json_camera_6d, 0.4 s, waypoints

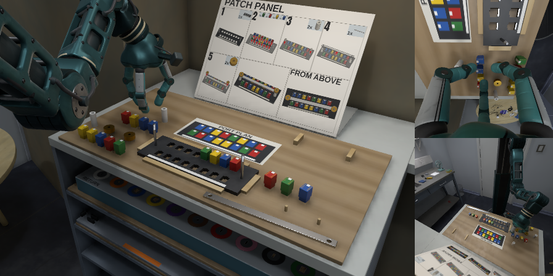R -138 -83 868, 0 86 51, -90 23 -38, 33, tips 0 -25 152, 21 12 152, -22 13 152. Base. Camera 464, 0 -86 -51
{"arm": {"position": [-0.138, -0.083, 0.868], "rotation": [0.442, 0.460, -0.770, -0.897, 0.226, -0.379], "gripper": 0.033, "thumb": [0.000, -0.025, 0.152], "index": [0.021, 0.012, 0.152], "middle": [-0.022, 0.013, 0.152]}, "base": [0.000, 0.000, 0.000]}

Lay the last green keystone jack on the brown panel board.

{"arm": {"position": [-0.018, -0.018, 0.786], "rotation": [0.434, 0.457, -0.776, -0.901, 0.228, -0.369], "gripper": 0.033, "thumb": [0.000, -0.024, 0.152], "index": [0.021, 0.013, 0.152], "middle": [-0.021, 0.012, 0.152]}, "base": [0.000, 0.000, 0.000]}
